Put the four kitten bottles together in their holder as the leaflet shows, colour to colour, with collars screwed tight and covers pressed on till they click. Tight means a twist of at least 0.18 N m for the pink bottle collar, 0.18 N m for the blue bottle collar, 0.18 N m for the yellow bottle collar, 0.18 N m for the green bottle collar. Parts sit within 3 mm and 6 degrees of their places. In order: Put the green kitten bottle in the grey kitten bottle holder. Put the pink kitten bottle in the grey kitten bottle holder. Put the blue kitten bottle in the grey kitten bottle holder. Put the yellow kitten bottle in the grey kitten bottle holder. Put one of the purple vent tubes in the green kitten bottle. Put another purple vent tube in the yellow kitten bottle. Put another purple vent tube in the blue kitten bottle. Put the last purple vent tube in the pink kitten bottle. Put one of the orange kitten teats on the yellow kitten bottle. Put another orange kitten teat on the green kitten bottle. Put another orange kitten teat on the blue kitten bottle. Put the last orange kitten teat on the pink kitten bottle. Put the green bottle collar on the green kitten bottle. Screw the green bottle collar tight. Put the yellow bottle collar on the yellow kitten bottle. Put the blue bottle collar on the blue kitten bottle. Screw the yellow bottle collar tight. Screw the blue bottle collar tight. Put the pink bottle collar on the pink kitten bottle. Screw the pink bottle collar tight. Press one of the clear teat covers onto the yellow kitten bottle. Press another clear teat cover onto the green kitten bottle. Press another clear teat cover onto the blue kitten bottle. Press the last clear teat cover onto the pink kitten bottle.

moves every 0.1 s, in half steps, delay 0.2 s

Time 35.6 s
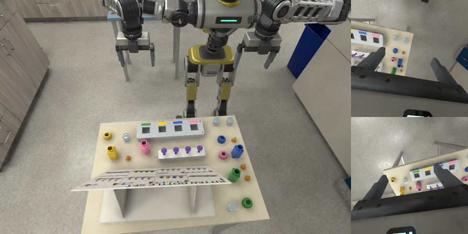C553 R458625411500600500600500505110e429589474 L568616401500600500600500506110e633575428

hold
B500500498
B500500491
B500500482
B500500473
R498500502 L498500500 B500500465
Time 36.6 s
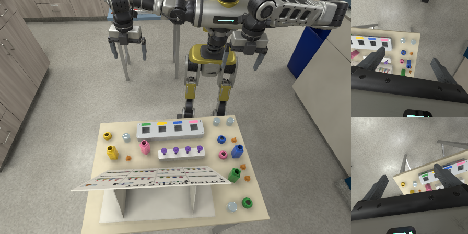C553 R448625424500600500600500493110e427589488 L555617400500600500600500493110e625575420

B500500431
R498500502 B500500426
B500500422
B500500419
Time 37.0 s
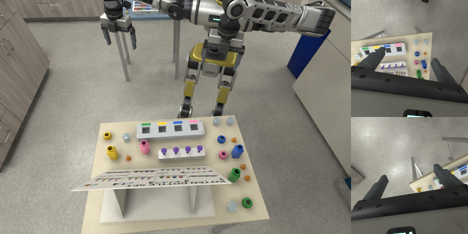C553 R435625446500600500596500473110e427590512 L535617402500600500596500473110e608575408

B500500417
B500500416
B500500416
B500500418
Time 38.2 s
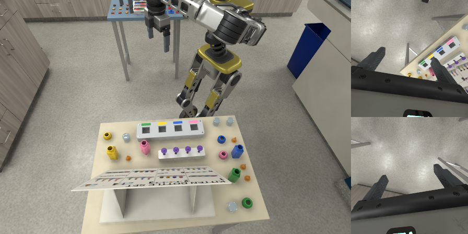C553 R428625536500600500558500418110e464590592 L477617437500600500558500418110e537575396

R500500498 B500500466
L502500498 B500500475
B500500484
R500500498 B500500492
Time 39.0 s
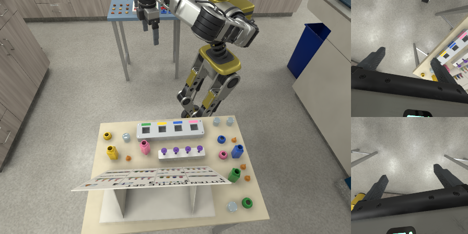C553 R433625552500600500546500411110e479589605 L469616448500600500546500411110e520575399

B542501524
L500502496 B550501528
R498500498 B557501532
B563502536
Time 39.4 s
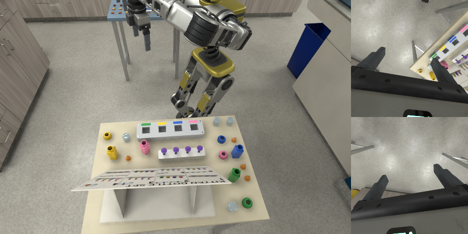C553 R417625537500600500551500414110e462589594 L459616435500600500551500414110e514575391

B567503538
L500500498 B569503539
R500500498 B569502539
B568502539
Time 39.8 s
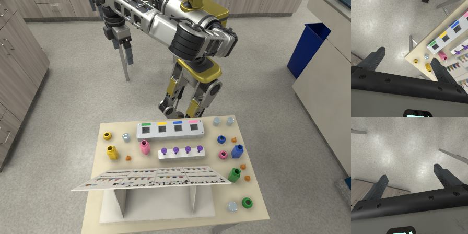C553 R390625508500600500560500420110e430589571 L443617411500600500560500420110e503575375

B566502538
B562502535
B556502532
R502500502 B549502528
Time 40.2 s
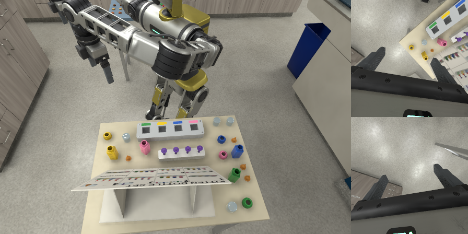C553 R365625474500600500569500428110e397589541 L429617384500600500569500428110e493575355

B541501524
B532501518
R500500504 L500498504 B522500513
B512500507
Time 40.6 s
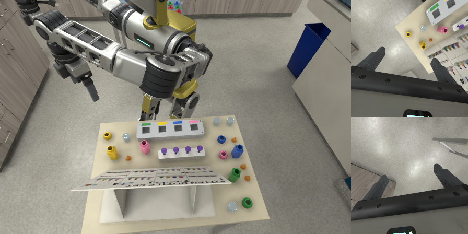C553 R350625449500600500574500433110e376589517 L421617364500600500575500433110e487575339

R502498504 B503500505
B500500510
B500500521
B500500534
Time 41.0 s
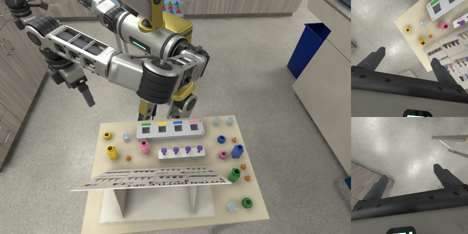C553 R347625443500600500576500435110e370589509 L420616360500600500576500435110e486575335

R500500496 L500502496 B500500545
R502500498 B501500554
B501500562
B501500569
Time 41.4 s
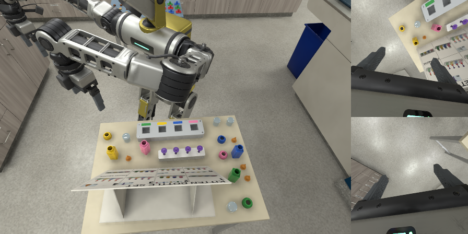C553 R348625429500600500583500444110e364589499 L429616354500600500583500444110e496575336

R500500498 L502500500 B501500574
B501500578
B500500580
B500500580
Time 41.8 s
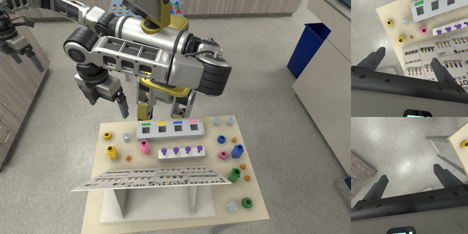C553 R354625401500600500592500462110e355589474 L448616345500600500593500462110e516575341

B501500577
B501500573
B500500568
B500500562
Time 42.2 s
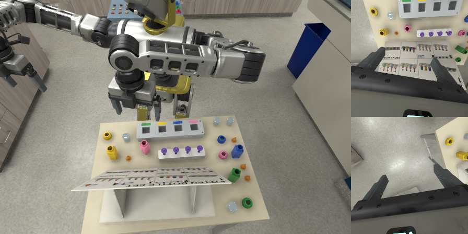C553 R366625373500600500599500485110e351588444 L472616340500600500599500485110e539575352

B500500554
B501500544
R498500500 B500500533
R498500502 L498500500 B500500522
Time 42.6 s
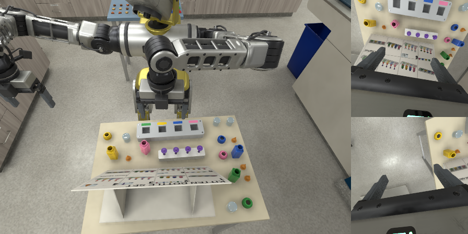C553 R380625354500600500600500502110e352588420 L489616340500600500600500502110e554575364

B500500510
R498500502 L496500500
hold
hold
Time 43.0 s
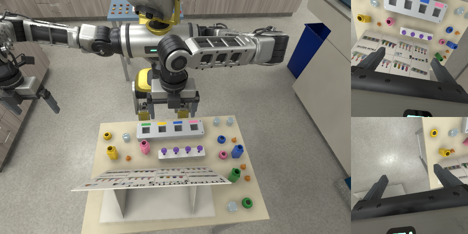C553 R385625349500600500600500508110e354589411 L495616341500600500600500508110e560575370

L502500500
hold
hold
hold
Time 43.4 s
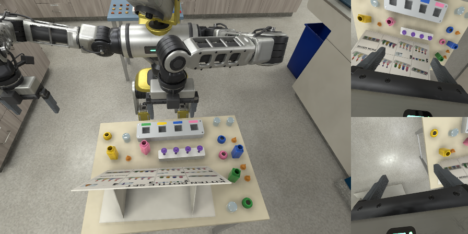C553 R385625349500600500600500507110e354589411 L494616341500600500600500508110e559575370

hold
R500502500
R498504502500504498500
R496508502500506496500
R496510504500508496500e496510508
R496514504500512496500e497508510
R496518504500514494500e495516510
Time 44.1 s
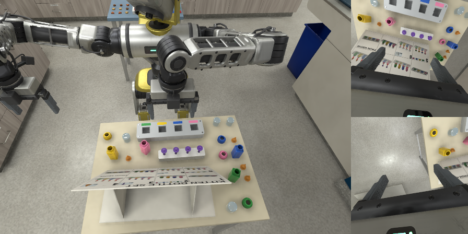C553 R384626349502600500600498505110e353591412 L494617341500600500600500508110e559575370

R498522504500514490500e493526512
R502526504502516490500e493530510
R506528504501516488500e494532506
R510532502501516488500e494538504
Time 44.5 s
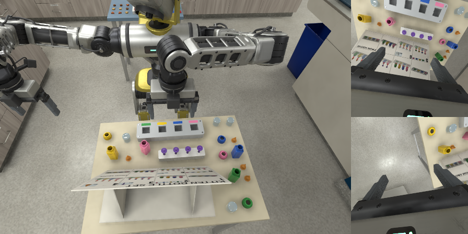C553 R384630350506600499600494496110e352594414 L494616341500600500600500508110e559575370

R518534499501516486500e496542498
R526536497503516486500e498540494
R534536494505514486500e498540492
R540536494505512486500e501544484 Le502494500
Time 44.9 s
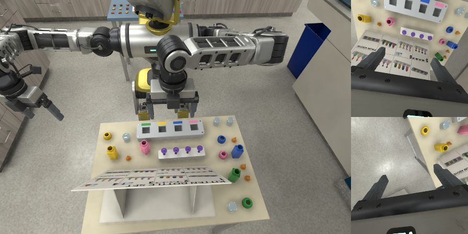C553 R386636350516599499597485484110e351602415 L494617341500600500600500508110e559575370

R550534490505512484500e503546478
R559530487505508486500e507542470
R567526487505506488500e510538463
R573522486505504490500e512530459
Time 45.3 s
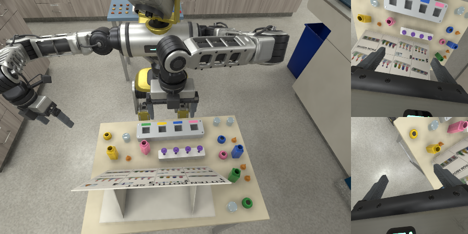C553 R394644349526596501593475474110e351611411 L494617341500600500600500508110e559575370

R576518488506502492500e516522453
R578514488504498494500e519518449
R580510492504498496500e523510445
R580506494504496500500e523504445
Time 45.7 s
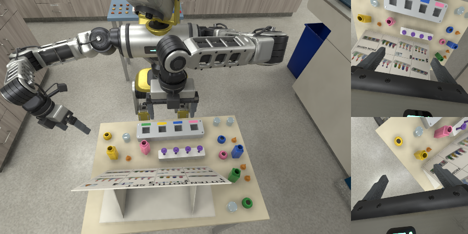C553 R410649346534594504590469470110e354618402 L494617341500600500600500508110e559575370

R576504498502496504500e525490443
R570502501502496506500e527484445
R562500501500496508500e529478446
R554500503499496512500e530474450
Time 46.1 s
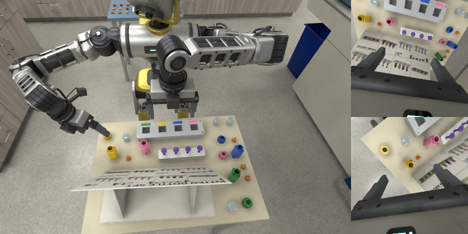C553 R426650345533594507591470471110e359619390 L494617341500600500600500508110e559575370

R546502506499496514500e526468457
R540502506499496514500e528462459
R532500504497498514500e526460465
R524500505495500516500e525458471 Le500498500
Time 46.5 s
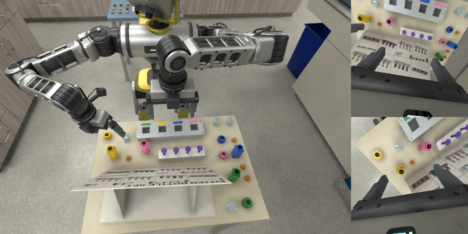C553 R438651345525596508594478474110e366613379 L494617341500600500600500508110e559575370

R516500503495500516500e521460477
R510502502495502514500e523460481
R506502502495502514500e519464485
R504500502495502512500e515468489
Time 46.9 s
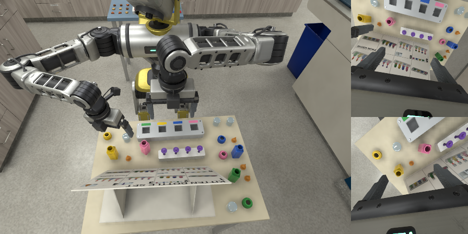C553 R444651346513599505596489475110e371605372 L494616341500600500600500508110e559575370

R502500500495502510500
R500500498496502508500e512478493
R498500498498502508500
hold
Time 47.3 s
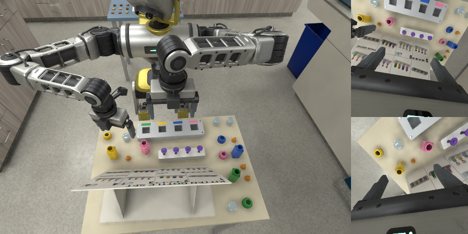C553 R445651346504600501596497474110e375598370 L494616341500600500600500508110e559575370

R500500500498500502500e502492500
R500500500
hold
hold
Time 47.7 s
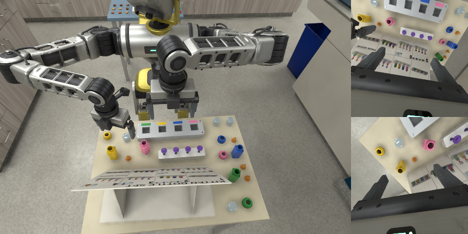C553 R445651346500600500596500473110e376595369 L494617341500600500600500508110e559575370

R476510499500492500492 L516514493500494500500
R448520497500480500460 L535532488500488500500
R420530492502464500460 L559552479500478500500
R408534493502454500477 L577566472500466500482
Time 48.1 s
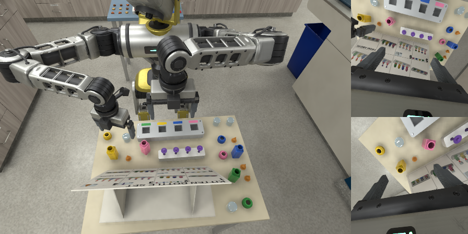C553 R443652346500600500597500475106e375596370 L496617340500600500600500509110e560576370

R418532494500462500500 L587574472500456500500
R442522497500476502500 L587574474500452500464
R472510497500488502500 L587574472500448500500
R492502498 L589574468500444500483
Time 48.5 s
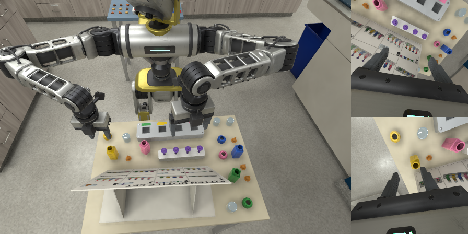C553 R425658345501600500600499502052e364602382 L510631335500600500595500532092e572583372

L589576468500442500500e541532522
R500500500 L589574470500442500495e537526524
L589574470500446498500e533530522
L589574470500450498500
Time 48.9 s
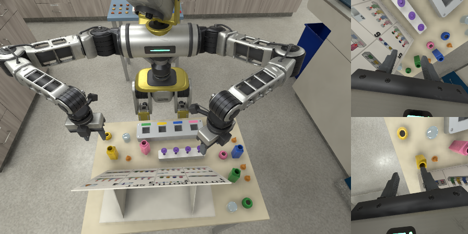C553 R422660344500600500600500508052e362602384 L529647329500600500574500567057e583591377

L585570472500456500500
L579564474498464500500
L561550479498476500500
L541536486500486500500
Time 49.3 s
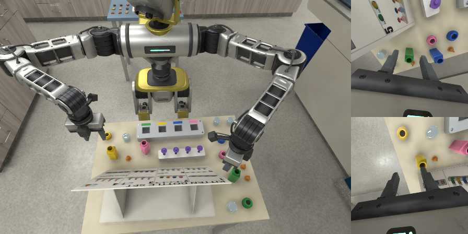C553 R422660344500600500600500507052e362602384 L548662322500600501545499589052e589598381

L522518493
L508506498500498498500
hold
hold
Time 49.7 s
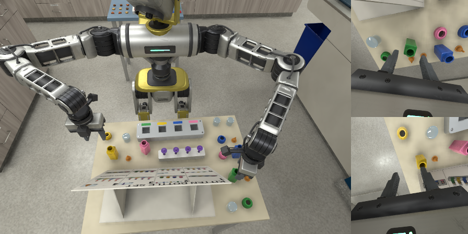C553 R422660344500600500600500507052e362602384 L558671319500600501533500594052e590602382

hold
hold
L496516502498502500500
L494532504498504502500
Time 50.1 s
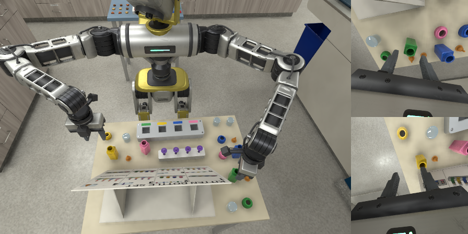C553 R422660344500600500600500507052e362602384 L558671319500600500533500594052e590602382

L496546504500504502500
L498550502
L498542500
L500528500
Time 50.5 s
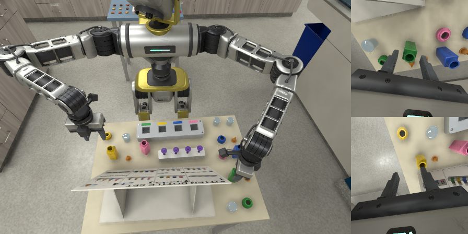C553 R422660344500600500600500507052e362602384 L557678320500600500535500594052e590605382

L500514500
hold
hold
L500500500500500500473
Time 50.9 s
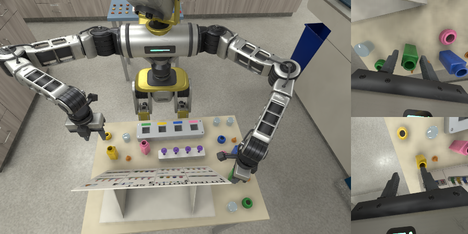C553 R422660344500600500600500507052e362602384 L557683320500600500535500594052e590608381

hold
hold
hold
hold
